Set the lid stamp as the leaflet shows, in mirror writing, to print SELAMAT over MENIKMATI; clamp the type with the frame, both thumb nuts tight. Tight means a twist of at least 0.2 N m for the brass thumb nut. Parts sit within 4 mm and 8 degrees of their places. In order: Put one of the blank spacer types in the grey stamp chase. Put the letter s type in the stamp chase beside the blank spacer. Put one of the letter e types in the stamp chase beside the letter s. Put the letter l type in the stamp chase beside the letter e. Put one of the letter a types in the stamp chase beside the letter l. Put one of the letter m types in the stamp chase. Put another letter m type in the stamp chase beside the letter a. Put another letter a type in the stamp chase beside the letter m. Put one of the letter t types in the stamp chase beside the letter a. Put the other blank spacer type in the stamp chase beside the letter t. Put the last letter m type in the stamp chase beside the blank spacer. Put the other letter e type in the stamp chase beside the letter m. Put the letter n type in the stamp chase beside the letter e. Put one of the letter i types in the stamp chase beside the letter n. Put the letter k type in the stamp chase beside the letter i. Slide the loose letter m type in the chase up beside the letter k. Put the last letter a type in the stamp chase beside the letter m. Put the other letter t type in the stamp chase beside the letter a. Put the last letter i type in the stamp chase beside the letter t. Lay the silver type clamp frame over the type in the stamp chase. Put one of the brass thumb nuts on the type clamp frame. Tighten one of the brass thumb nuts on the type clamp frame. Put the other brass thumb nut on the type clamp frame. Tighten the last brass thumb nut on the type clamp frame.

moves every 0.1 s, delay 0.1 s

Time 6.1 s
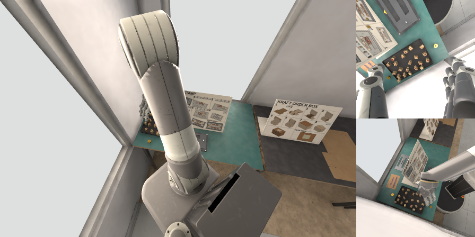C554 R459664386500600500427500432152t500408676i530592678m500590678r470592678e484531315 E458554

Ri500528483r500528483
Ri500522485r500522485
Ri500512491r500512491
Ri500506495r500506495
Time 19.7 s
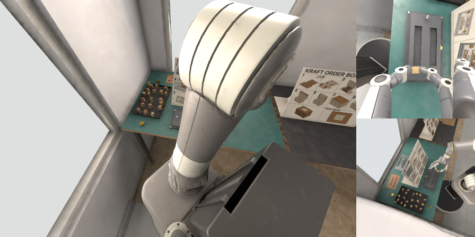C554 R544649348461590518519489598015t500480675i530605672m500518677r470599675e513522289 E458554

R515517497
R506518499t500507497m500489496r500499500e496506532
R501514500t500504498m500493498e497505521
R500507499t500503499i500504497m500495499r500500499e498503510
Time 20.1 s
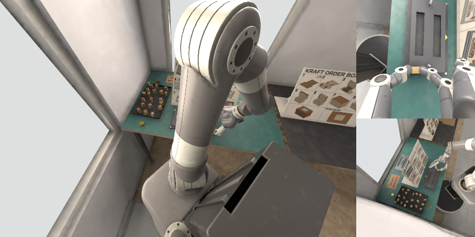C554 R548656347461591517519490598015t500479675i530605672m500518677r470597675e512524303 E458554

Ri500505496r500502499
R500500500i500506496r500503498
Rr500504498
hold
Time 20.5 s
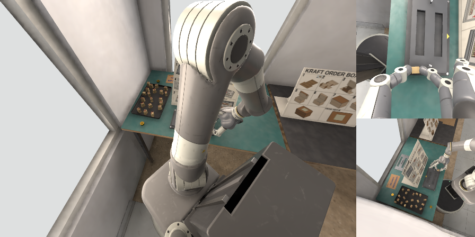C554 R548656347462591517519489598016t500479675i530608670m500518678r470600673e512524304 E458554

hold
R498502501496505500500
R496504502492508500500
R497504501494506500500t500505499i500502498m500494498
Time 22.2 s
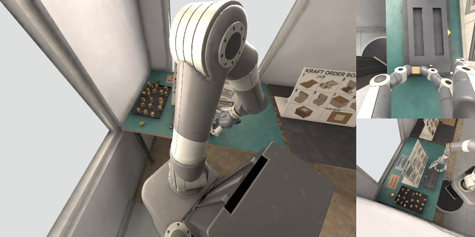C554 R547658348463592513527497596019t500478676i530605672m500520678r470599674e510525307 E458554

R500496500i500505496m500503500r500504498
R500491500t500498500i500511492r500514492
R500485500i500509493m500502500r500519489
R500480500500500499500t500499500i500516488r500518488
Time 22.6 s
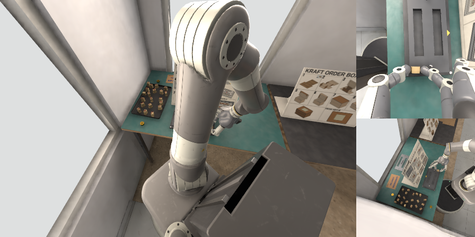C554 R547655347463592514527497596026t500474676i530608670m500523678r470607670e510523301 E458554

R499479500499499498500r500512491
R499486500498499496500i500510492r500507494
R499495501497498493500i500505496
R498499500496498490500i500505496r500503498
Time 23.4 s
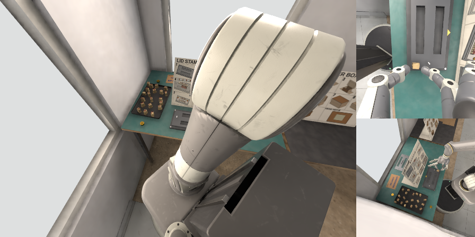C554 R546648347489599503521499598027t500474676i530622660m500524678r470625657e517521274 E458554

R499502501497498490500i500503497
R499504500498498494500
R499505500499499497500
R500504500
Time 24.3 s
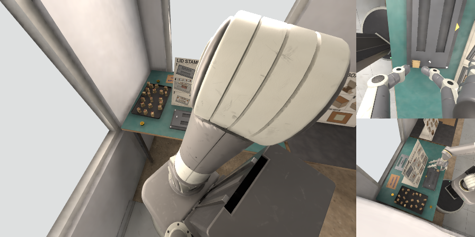C554 R546650348500600500521500598027t500474676i530625657m500524678r470625657e516521275 E458554

R499504500500514500500
R500506500500510499500
R500507500
R500509500
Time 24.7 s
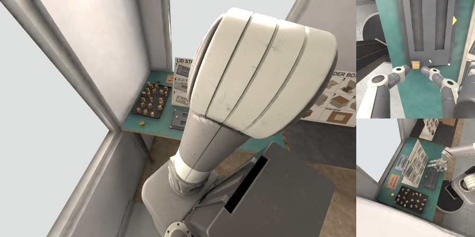C554 R546653348501600500532500595027t500474676i530625657m500524678r470625657e515521277 E458554

R500511500
R500509500
R500506500
R500503500
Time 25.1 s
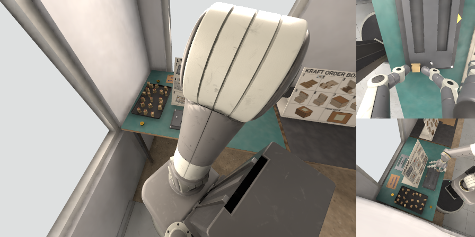C554 R546657348501600500532500595027t500474676i530625657m500524678r470625657e513521282 E458554

hold
hold
R500500500t500504500m500496500
R500501500t500505500m500495500
Rm500495500
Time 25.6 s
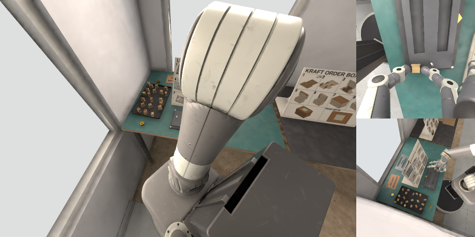C554 R546657348501600500532500595022t500476676i530625657m500522678r470625657e513521282 E458554

R500499500t500505500m500495500
Rt500505500m500495500
R500497500t500501500m500497499
R500491500t500504498i500497503m500492496r500497502
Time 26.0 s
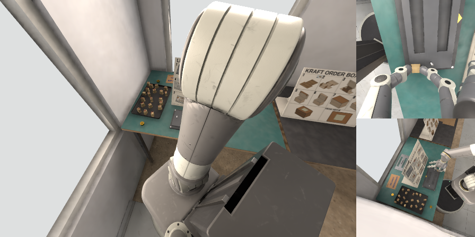C554 R546656347501600500532500595017t500479676i530625657m500519679r470624657e514521282 E458554

R500485500500501500500t500507497i500493506m500486494r500493506
R499481501500505500500t500509496i500493506m500486494r500493506
R499482503500510500500t500510496i500492506m500486495r500492506
R498489505500519500500i500492506r500492506
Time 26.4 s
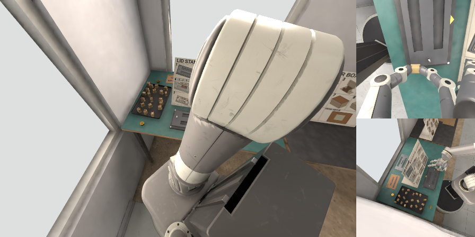C554 R546649348501600501540499592015t500480675i530618663m500518677r470617663e516521274 E458554

R496497507501529500500t500509497i500492506r500492506
R495500510501537499500i500492505r500492505
R495500510501541498500i500492505r500492505
R495500510502542498500i500492505r500492505
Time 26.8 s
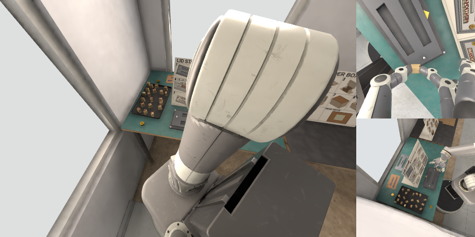C554 R544648352503600501581497558015t500480675i530607670m500518678r470607670e514521276 E458554

R495500510502542498500i500492505r500492504
R495500511501543498500
R495500512500544498500
R495500512500544498500i500498501r500495502
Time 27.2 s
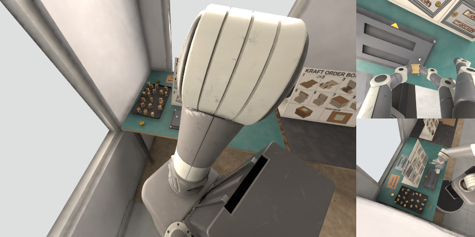C554 R542648357506600499600494496015t500480675i530600674m500518678r470599674e512521282 E458554

R495500511500545498500
R495500512500548498500
R494500513499550498500
R494500513498550498500
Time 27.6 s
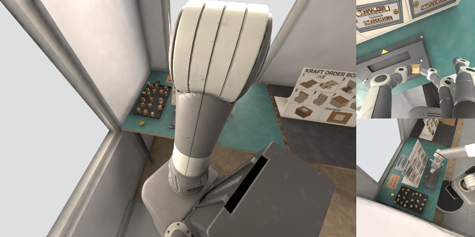C554 R539648362507600493571490430015t500480675i530599675m500518678r470595676e509522291 E458554

R495500513498550499500
R495500513498549499500
R496501511498542499500
R497503509499534500500
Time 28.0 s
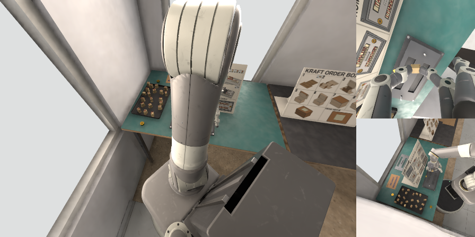C554 R537649368500599486500486401015t500480675i530599675m500518678r470595676e506524302 E458554

R499508505500523500500
R500515503500513500500
R499517501
R500514500500501500500
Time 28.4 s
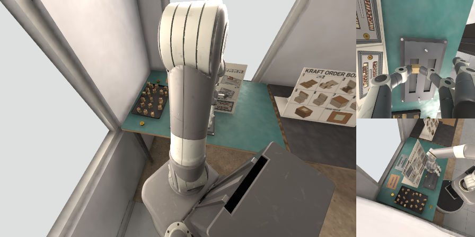C554 R536655369497599486482485403015t500480675i530599675m500518678r470595676e504525308 E458554

R500508499
hold
hold
hold
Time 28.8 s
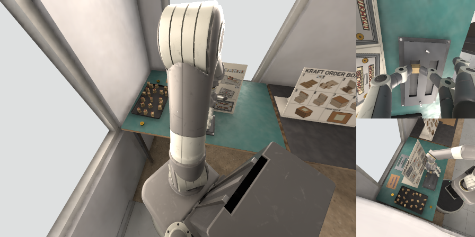C554 R536656369497599486482485403015t500480675i530599675m500518678r470595676e504526310 E458554

hold
R500499500501504499500
R500499500502507498500
R500501499502505498500
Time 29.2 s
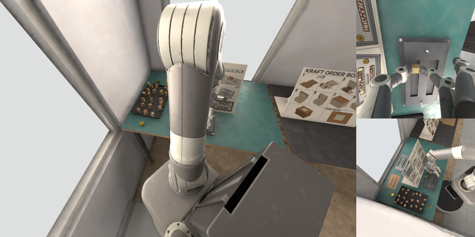C554 R537656369498599488476488404015t500480675i530599675m500518678r470595676e504525308 E458554

R500503500
R500503500
R501503500
R501504499503500499500
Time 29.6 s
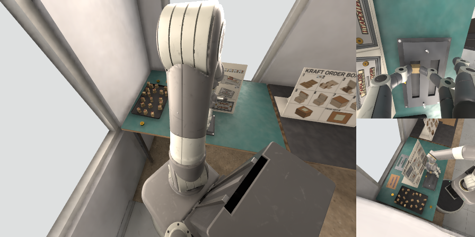C554 R537657369499599488475488404015t500480675i530599675m500518678r470595676e504526309 E458554

R501504499506500499500
R502502497507500499500
R503502497507500499500
R503502498505500499500
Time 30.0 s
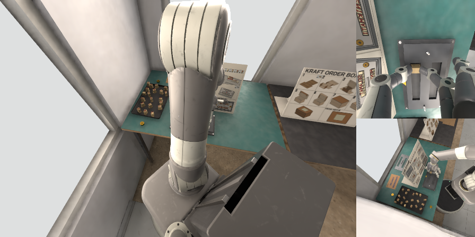C554 R538659368500600498475498403015t500480675i530599675m500518678r470595676e505524303 E458554

R502501498
R501501499501500500500
hold
hold
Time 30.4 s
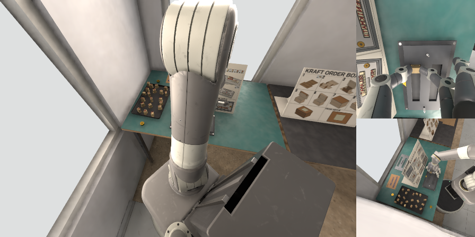C554 R538659368501600501475501403015t500480675i530599675m500518678r470595676e506523301 E458554

hold
Rt500504499m500493498
R500502500t500499500m500499500
R500501500t500498500m500501500
Rt500497500m500503500
R500500500t500496500m500504500
R500498500m500504500
R500491500t500497500m500503500
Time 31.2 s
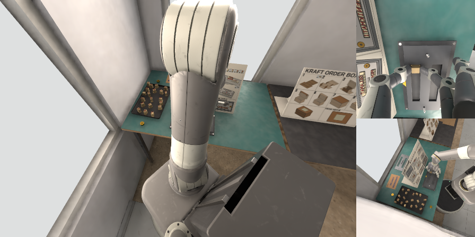C554 R538659368501600500475501403021t500477675i530599675m500521678r470595676e506523301 E458554

R500483500t500498500i500512493m500502500r500514493
R498477498500498500500i500519488r500520489
R493477496500495500500i500519487r500522486
R482486491499487500500i500514489m500501500r500515489
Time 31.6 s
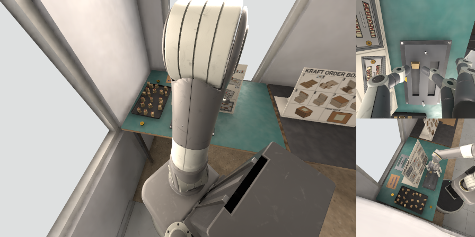C554 R538651367501600501477501403026t500474675i530613667m500524678r470610668e508522292 E458554

R470495487499478500500t500499500i500505495r500511491
R457499482500467500500i500505496
R447500479500457500500i500505496r500504497
R442500481499452500500i500508493r500502498
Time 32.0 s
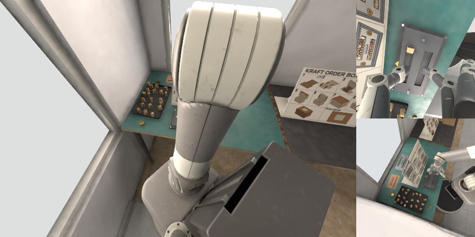C554 R519648360501600501527501404028t500473675i530620661m500525678r470624658e512521279 E458554

R442500487499450500500i500505496
R444500493499448501500
R446500498499448501500
R450500505499449501500i500501499
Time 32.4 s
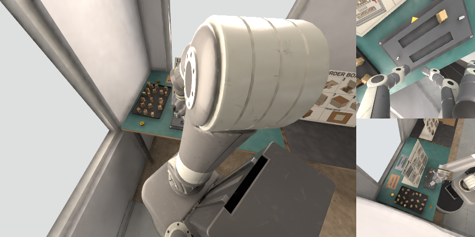C554 R494648356501600501588499452028t500473676i530623659m500525678r470624657e513521277 E458554

R453501511499449501500i500502498
R456500519499449501500
R459500524499451501500
R464500529500453502500
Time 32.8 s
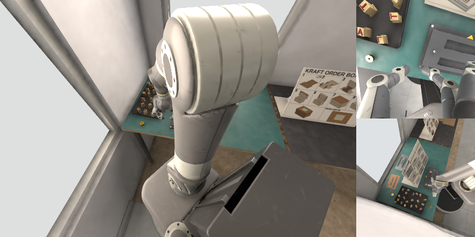C554 R475648362501600500596499528028t500473676i530623659m500525678r470624657e503521288 E458554

R468500533500454502500i500503497
R472500537500455501500
R474501541500457500500e470511531
R477500545500458501500e471513532
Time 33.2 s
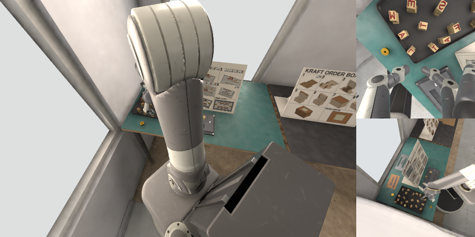C554 R463648375501600500562500578028t500473676i530622659m500525678r470624657e490525301 E458554

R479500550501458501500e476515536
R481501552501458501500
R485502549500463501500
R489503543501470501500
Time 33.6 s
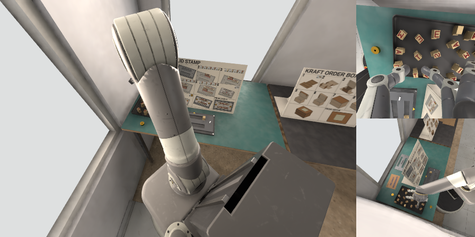C554 R453649399501600499496501600028t500473676i530622659m500525678r470624657e481533317 E458554

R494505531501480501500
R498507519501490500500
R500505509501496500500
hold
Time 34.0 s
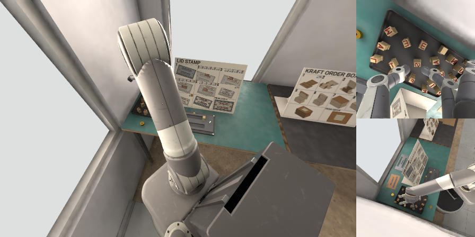C554 R451651408501600500475500597028t500473675i530622659m500525678r470624657e479537325 E458554

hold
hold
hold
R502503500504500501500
